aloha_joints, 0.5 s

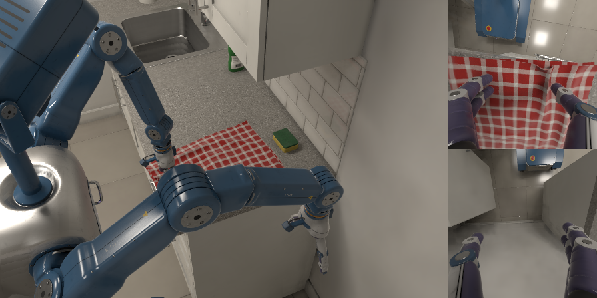R joints 131 0 66 0 -64 -90, 660 -224 1135, 0 0 -100, 0 100 0, 126, tips 0 -75 146, 12 74 147, -12 74 147. L joints 137 23 126 -58 -17 -43, 414 280 958, -1 -4 -100, -10 99 -3, 96, tips 0 57 146, 12 -56 147, -12 -56 147. Torso joints 836. Camera 253 -686 2095, 25 65 -72, 93 -38 -2
[2.395, 0.402, 2.197, -1.019, -0.301, -0.750, 0.76, 0.000, 0.057, 0.146, 0.012, -0.056, 0.147, -0.012, -0.056, 0.147, 2.287, 0.000, 1.151, 0.001, -1.118, -1.570, 1.00, 0.000, -0.075, 0.146, 0.012, 0.074, 0.147, -0.012, 0.074, 0.147, 0.836]

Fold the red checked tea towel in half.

[2.391, 0.407, 2.197, -1.098, -0.312, -0.675, 0.76, 0.000, 0.057, 0.146, 0.012, -0.057, 0.147, -0.012, -0.056, 0.147, 2.287, -0.001, 1.151, 0.001, -1.119, -1.570, 1.00, 0.000, -0.075, 0.146, 0.012, 0.074, 0.147, -0.012, 0.074, 0.147, 0.836]
